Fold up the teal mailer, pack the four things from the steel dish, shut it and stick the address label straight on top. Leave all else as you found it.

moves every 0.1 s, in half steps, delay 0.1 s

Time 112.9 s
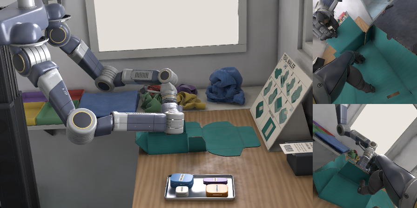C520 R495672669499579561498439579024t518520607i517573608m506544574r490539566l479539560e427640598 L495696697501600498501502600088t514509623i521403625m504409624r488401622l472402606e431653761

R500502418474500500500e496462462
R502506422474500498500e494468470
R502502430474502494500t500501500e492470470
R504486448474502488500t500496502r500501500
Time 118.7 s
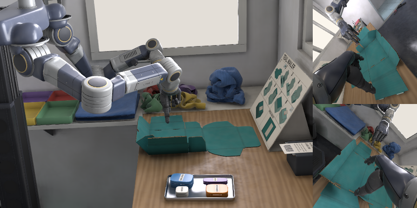C520 R495664674500600501500499600095t515492623i523601625m506603625r490540566l479539560e443615597 L493670740519597483494519598070t515512623i515398625m506456574r490460566l479462561e416656777

R488566556e514528540 L412536518496492506500l500499499
R492574530e506528530 L400540521496492506500
R498578508500500498500 L400540518496492506500
R500578498 L402540516496492506500
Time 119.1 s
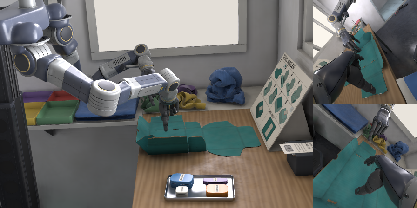C520 R493681688499600499499501600089t515495624i523598625m506599625r490540566l479539560e446621605 L477677744517597481489521597070t515512623i515398625m506456574r490460566l479461560e401664771

R500568496 L418546512496494506500
R500548498 L454558508498496506500
R500530500 L492560504500498504500
R500524502 L526554500
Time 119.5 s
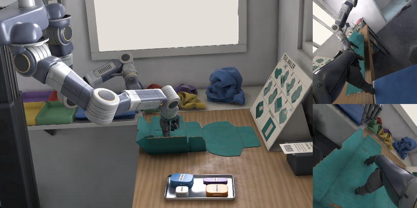C520 R493696688500600500499500600089t515495624i523598625m506599625r490540566l479539560e444629608 L460686747515597480483523596071t513513622i515398625m506456574r490460566l479461560e387669756

R500530500 L550546498t505496502
Rm500499501 L564528494t502492503e528494548
Rt501501501e502502502 L568510482t496488504i498496498
Rm501501502 L556490462486502498500t495489504i500497499
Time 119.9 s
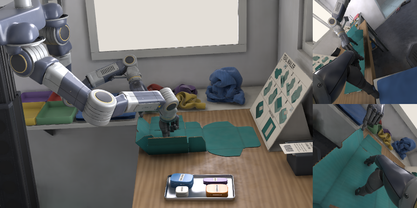C520 R493696688501600501500499600090t514493624i523598625m506598624r490540566l479539560e444630609 L467689745513598485481517597078t521520620i515398625m506456574r490460566l479461560e391668762

Rt500504501 L536476446t498498501
Rt498506501i500502500m499504503 L520482436t499502500
R498528494m499505503 L508494432
Rt498507501m498505503 L496508436
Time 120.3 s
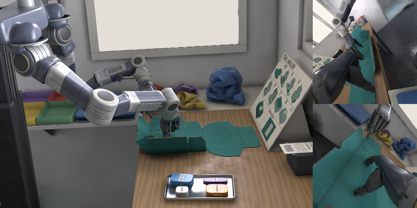C520 R493696689501600502500498600091t517492624i524599625m507596624r490540566l479539560e444629609 L476686734513597480482522596070t515511624i515396624m506456574r490460566l479461560e397666765

Rt497507501i500499500m498505503 L486516448
R498530496t497508502m498506503 L482518464
L484516478
Rt497508502m498506503 L492510490
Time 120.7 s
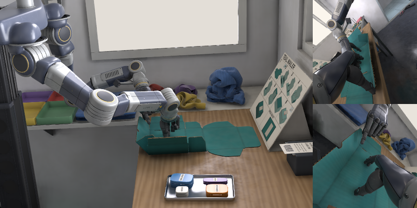C520 R493696688501600502500498600090t516492624i524599625m507597625r490540566l479539560e444630608 L473688723514597479482523596072t515513623i515396624m506456574r490460566l479461560e393668759

Rt497508501m497507502 L504500506
Rt496509501m497507502 L520486528t506494503
Rm497507502 L528480554t506494502
Rm497507502 L522484576t502498501
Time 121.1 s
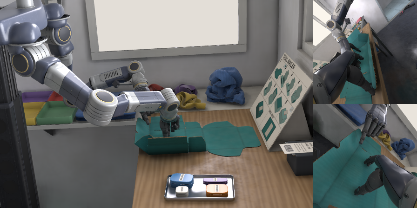C520 R493696688501600502500498600089t516494624i524598625m507597625r490540566l479539560e443630608 L473688724514597480483523596072t515513622i515396624m506456574r490460566l479461560e394668760

Rt496509501 L514492574t499501500
Rm497507501 L506496542
Rm497508501
Rt496510501
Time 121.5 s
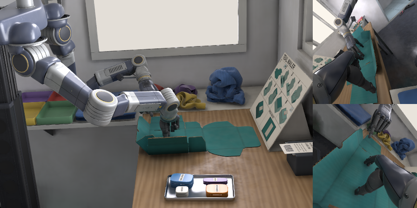C520 R493696688501600502500498600089t516494624i524598625m507597626r490540566l479539560e443630608 L476685737514597479483523596070t516511623i515396624m506456574r490460566l479461560e397666766

L504502500
Rt496510501m497508501
hold
L506504504
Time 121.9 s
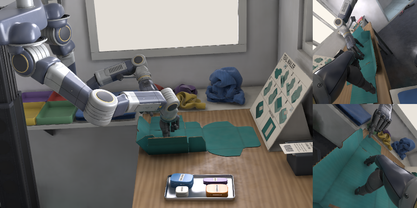C520 R493696688501600502500498600089t515494624i524598625m507598625r490540566l479539560e443630608 L476685737514597479483523596071t515512623i515396624m506456574r490460566l479461560e397666766

L508506504
hold
Rt496510501 L504502502
Rm496508501
hold
Rt496511502 L510500504t500496501i500504501e506496514
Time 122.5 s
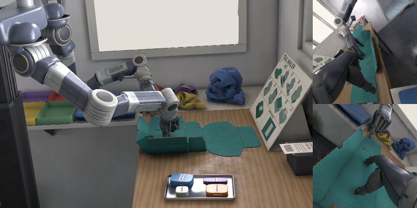C520 R493696688501600502500498600089t515494624i524598625m506598625r490540566l479539560e443630608 L477686737514597479483523596071t515512623i515396624m506456574r490460566l479461560e398666766

L542488518502502500500t500488501i500512501
Rt496511502 L576476530506504498500i500512501
Rm497508501 L596484521506502498500t500489499i500508498
L602502507506498500500t500490494i500509489
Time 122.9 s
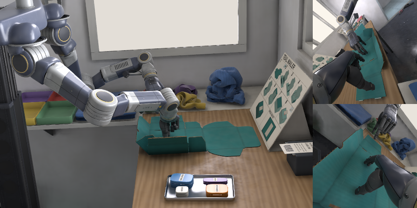C520 R493696688501600502500498600088t515495625i524598625m506598625r490540566l479539560e444630608 L485683740514597481484521597055t516502624i515408626m506456574r490460566l479461560e406662773

Rt496511501 L600520491506496500500t500488487i500511483
L598532479504494500500t500489484i501510485
L596538475504492502500t501489488i501509492
L588540476504492502500t499497498i500502499
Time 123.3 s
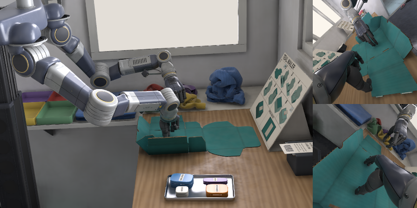C520 R493696688501600502500498600088t515495625i524598625m506598625r490540566l479539560e444630608 L507686739514598485482517597033t516487613i516422610m506456574r490460566l479461560e424652776

Rm498509501 L564548482t500489497i501510496m500500498r500500498l500500498
Rt496511501 L536556486502496500500t500497498i500502499m501500500r500499500l501500500
L516552488t500495498i501508498m500500499r500500499l500500499
L506538490t500502500i499497502m500500501r500500501l500500501
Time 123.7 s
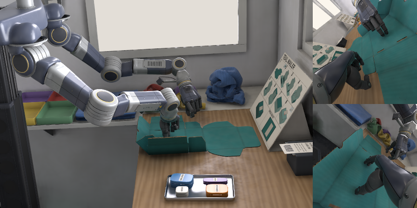C520 R493696688501600502500498600088t515495624i524598625m506599625r490540566l479539560e444629608 L521695734513598488478515596019t516477607i517430606m506456573r490460565l479461559e437645770

L502520494
hold
L502504502i500499500
hold
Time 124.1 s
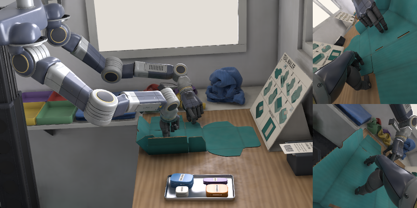C520 R493696688501600502500498600088t515495624i524598625m507599625r490540566l479539560e444630608 L521700733513598489477514596022t516479607i516427608m506456574r490460566l478461560e437645768

Rm497508501 Lt501500500
L502506500
L502508496
L502508492
L502506488
hold
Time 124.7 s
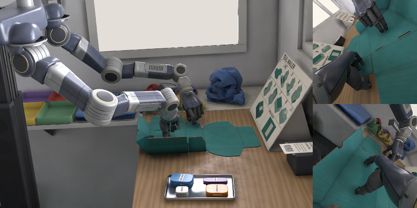C520 R493696688501600502500498600088t515495624i524598625m506599625r490540566l479539560e444630608 L521700732514598489477514596022t516479606i517428608m506456574r490460566l478461560e437645767

hold
hold
L500508494t501498499
Rt495512501
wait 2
L500492494492502498500t501497499
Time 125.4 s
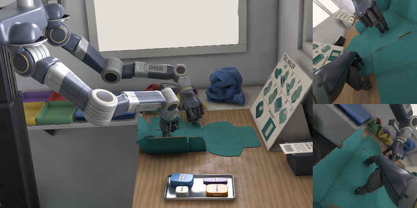C520 R493696688501600502500498600089t515495624i524598625m506598625r490540566l479539560e444630608 L521700731514598489477514596023t516480606i517428608m506456574r490460566l478461560e437645767

L502478492484502496500
Rm496509501 L502466488478502494500e492504510
L500460482474504492500
L498460474474504490500t501496499
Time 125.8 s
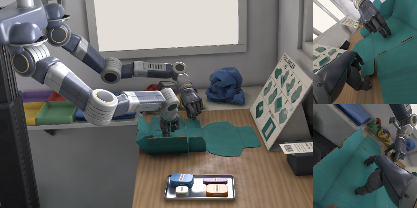C520 R493696688501600502500498600089t515495624i524598625m506598625r490540566l479539560e443630608 L522695731517596480479524595024t516481607i517428608m506456574r490460566l478461560e436646769

L498462466474504490500t501495499
L498468462474504490500
L498476460476504490500t502496500
L500484456478504490500
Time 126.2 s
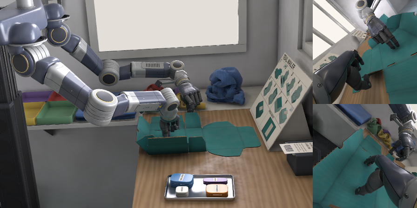C520 R493696688501600502500498600088t514495624i524598625m506598625r490540566l479539560e443630608 L521684724524588459485545588020t516477605i517428608m506456574r490460566l478461560e434648768

Rm497509501 L502492454482504492500
L500502452490502494500t502501502
Rt497511501 L500508450496500494500t501503503
Rt497511502m498509502 L498516452498500494500t500504502
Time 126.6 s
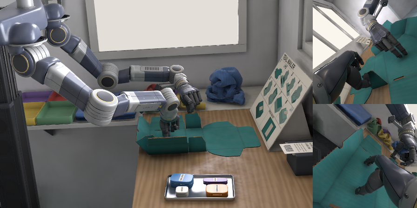C520 R493696688501600502500498600088t514496624i524598625m506599625r490540566l479539560e444630608 L521682713528582450490554584019t518475606i517428608m506456574r490460566l478461560e433651764

L500524458500500494500
L500532464500500494500t500502501
L502538470498500494500
L504538478t499502500
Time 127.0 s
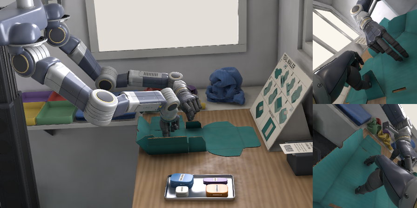C520 R493696688501600502500498600087t515496625i524598625m506599626r490540566l479539560e444630608 L520687704532581450492555583022t518478607i517428608m506456574r490460566l478461560e431653760

Rt497509501 L504528488500498496500
L504504500500498498500
L502482510500500502500
Rt496508500m497509500 L502460526500500506500
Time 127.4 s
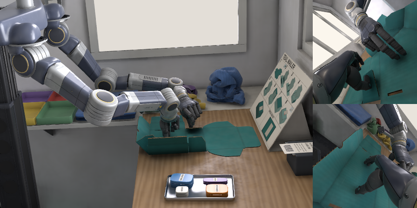C520 R493696688501600502500498600087t515496625i524598625m506599626r490540566l479539560e444630608 L521691701534580450493555583023t517480607i517428608m506456574r490460566l478461560e431654757

L502448542500500508500t500499500e504490530
L502456562500500508500e506486536
Rt497508501 L502468572498502508500
L502484550
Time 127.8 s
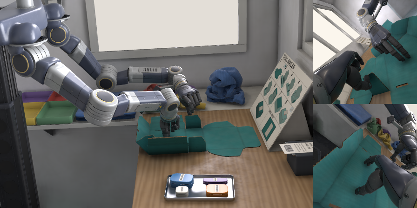C520 R493696688501600502500498600088t515495624i524598625m506599625r490540566l479539560e444630608 L521680712530582450490554583023t517480607i517428608m506456574r490460566l478461560e431652763

L504496518500500502500
Rm497509501
hold
hold
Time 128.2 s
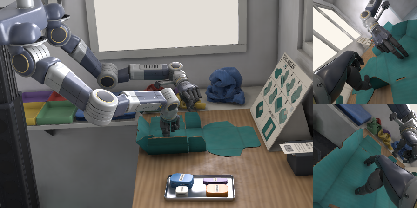C520 R493696688501600502500498600088t515495624i524598625m506599625r490540566l479539560e444630608 L521678716528582450490554583022t517479607i517428608m506456574r490460566l478461560e432651765

hold
L496502508502500502500i500499500
L472494534510500506500t499508504i499491505
L446484560518502508500t499512511i499484516
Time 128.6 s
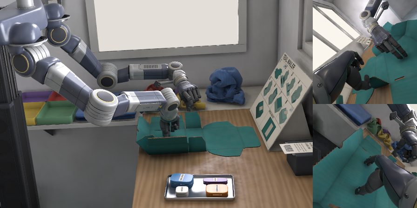C520 R493696688501600502500498600088t515495624i524598625m506599625r490540566l479539560e444630608 L520678716528582451489554584022t517479607i517427608m506456574r490460566l478461560e432651766

L432480574522502510500t499519516i499477516
Rt497509501 L430482578524502512500t499525512i500479509
L430484578526502512500t502520505
Rt497510502 L430486574524502512500t500511500i500493499
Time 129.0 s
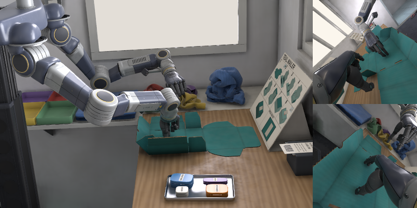C520 R493696688501600502500498600088t515495624i524598625m506599625r490540566l479539560e444630608 L504674734521592467487536592063t515505624i515399625m506456574r490460566l478461560e422655773

L424496562520502510500t500504499e454512522
L416510550516502510500e442520510
Rt497510501 L410524530508500508500t499501500e432532486
Rt497510501 L408534512
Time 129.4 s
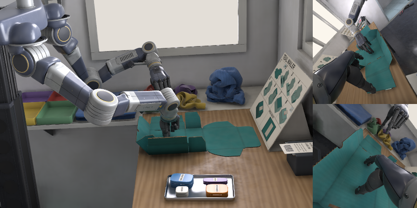C520 R493696688501600502500498600088t515495625i524598625m506598625r490540566l479539560e444629608 L486674747516597480485522596072t516512623i515395624m506456574r490460566l478461560e411658777

Rm497510501 L406542504
L404544503498498502500
L408544502498498504500
L422546502498500504500
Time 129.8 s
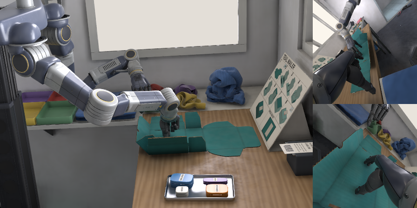C520 R493696688501600502500498600088t515496625i524598625m506599625r490540566l479539560e444629608 L465683748515597480483523596072t515512623i515394624m506456574r490460566l478461560e393667764

Rt497509501 L464552500
L508562500
Rt498508501 L532566504t506497502
Rt499506500m498507500 L540570510t506493503
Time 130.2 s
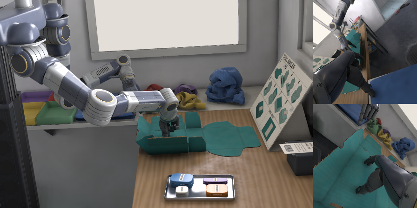C520 R493696687502600502500498600086t513498625i524598625m505601626r490540566l479539560e444629609 L458688747515598484483519597079t513519620i515394624m506456574r490460566l478461560e386669754

R510506510498500502500m500506500 L510508510498500502500t503485506i500503501
R510506508t501504500m500505500 Lt502483506
Rm501500500 L506506506498500500500t500480506
Rt501502501m502494500 Lt498479506
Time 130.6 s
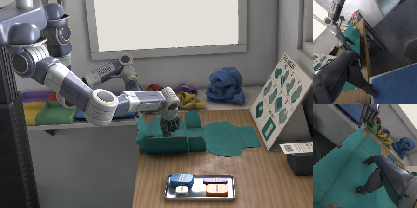C520 R494696688501600501500499600088t514499624i524598625m504606626r490540566l479539560e444629609 L460689748513599492480510597076t517518621i515397624m506456574r490460566l478461560e387669756

Rm501493500 Lt499484504
Rm500494500 Lt498489502
Rm500494500 L500510498
Rt501502500 L502500498t499490502
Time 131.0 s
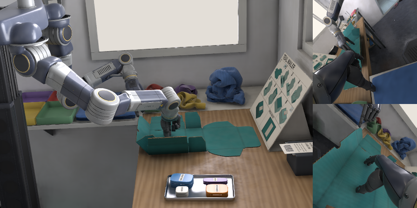C520 R494696689501600501500499600084t514500625i524598625m506600625r490540566l479539560e444629609 L460688749513599492480511597066t516508624i515397625m506456574r490460566l478461560e387669756

Rt502500500m500497500 L502490498492504498500t499490502
L504492496494514498500
Rt502500500 L506500496498526496500t499500500
L506508496502534494500t499506499
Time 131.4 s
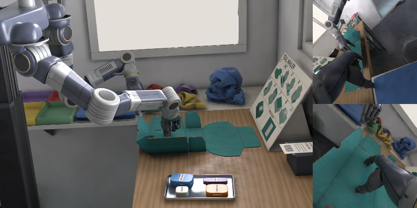C520 R494696689501600501500499600083t515500625i524598625m506598625r490540566l479539560e444629609 L461686748513598489487513598058t515500626i515397625m506456574r490460566l478461560e389669758

Rt502499500 L506510496504534494500t500508498
Rm500498501 L508510496504532494500t501507498
Rt502498500 L506512496504532494500
Rm500499501 L504508498502522496500
